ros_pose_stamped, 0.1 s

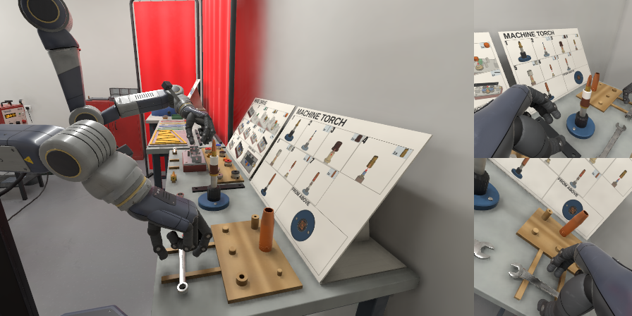R 418 -252 33, 5 0 -100, 100 1 5, 44, tips 15 18 125, 24 77 126, 6 76 126, -10 40 66, -22 39 60. L 479 111 151, -12 -66 -74, -90 39 -20, 25, tips 15 -27 124, 23 -67 126, 6 -67 126, -10 -40 66, -21 -40 59. Base. Camera 432 -605 328, 23 92 -32, 97 -23 4
right_pose: {position: {x: 0.4182, y: -0.2517, z: 0.0330}, orientation: {x: 0.704, y: 0.710, z: 0.017, w: 0.017}}
right_gripper: {position: 0.0437}
right_thumb: {thumb_x: 0.0152, thumb_y: 0.0176, thumb_z: 0.1250}
right_index: {index_x: 0.0238, index_y: 0.0766, index_z: 0.1255}
right_middle: {middle_x: 0.0061, middle_y: 0.0760, middle_z: 0.1256}
right_ring: {ring_x: -0.0102, ring_y: 0.0404, ring_z: 0.0664}
right_little: {little_x: -0.0215, little_y: 0.0392, little_z: 0.0598}
left_pose: {position: {x: 0.4789, y: 0.1106, z: 0.1514}, orientation: {x: 0.482, y: -0.800, z: 0.266, w: 0.238}}
left_gripper: {position: 0.0252}
left_thumb: {thumb_x: 0.0146, thumb_y: -0.0268, thumb_z: 0.1245}
left_index: {index_x: 0.0234, index_y: -0.0667, index_z: 0.1256}
left_middle: {middle_x: 0.0058, middle_y: -0.0674, middle_z: 0.1257}
left_ring: {ring_x: -0.0102, ring_y: -0.0404, ring_z: 0.0658}
left_little: {little_x: -0.0214, little_y: -0.0395, little_z: 0.0593}
base: {forward: 0.0000, left: 0.0000, turn_left: 0.000}

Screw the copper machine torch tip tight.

right_pose: {position: {x: 0.4188, y: -0.2526, z: 0.0315}, orientation: {x: 0.704, y: 0.710, z: 0.018, w: 0.017}}
right_gripper: {position: 0.0356}
right_thumb: {thumb_x: 0.0152, thumb_y: 0.0216, thumb_z: 0.1250}
right_index: {index_x: 0.0238, index_y: 0.0706, index_z: 0.1255}
right_middle: {middle_x: 0.0061, middle_y: 0.0710, middle_z: 0.1256}
right_ring: {ring_x: -0.0102, ring_y: 0.0404, ring_z: 0.0665}
right_little: {little_x: -0.0211, little_y: 0.0385, little_z: 0.0593}
left_pose: {position: {x: 0.4788, y: 0.1107, z: 0.1514}, orientation: {x: 0.482, y: -0.800, z: 0.266, w: 0.238}}
left_thumb: {thumb_x: 0.0143, thumb_y: -0.0262, thumb_z: 0.1245}
left_ring: {ring_x: -0.0103, ring_y: -0.0404, ring_z: 0.0658}
left_little: {little_x: -0.0211, little_y: -0.0396, little_z: 0.0593}
